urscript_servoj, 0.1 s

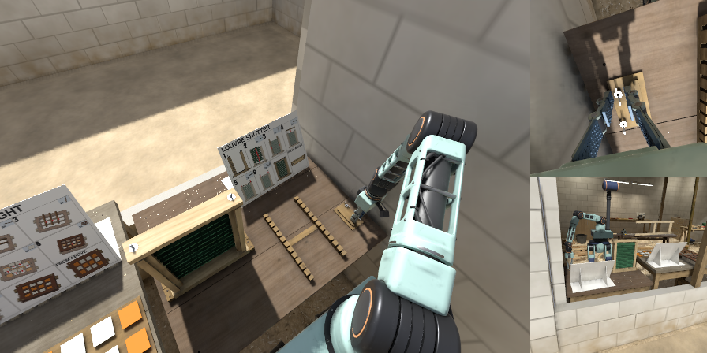R joints 59 72 0 87 0 20 -59, 296 -434 28, 1 -1 -100, -1 100 -1, 24. Torso joints 453. Base. Camera 112 182 948, 50 -34 -79, -54 -84 1
servoj([1.0253, 1.2621, 0.0037, 1.5260, -0.0037, 0.3445, -1.0292])
rq_move(210)
set_torso([0.453])
set_base([0.000, 0.000, 0.0000])

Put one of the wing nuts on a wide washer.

servoj([1.0256, 1.2635, 0.0037, 1.5242, -0.0037, 0.3459, -1.0294])
rq_move(254)
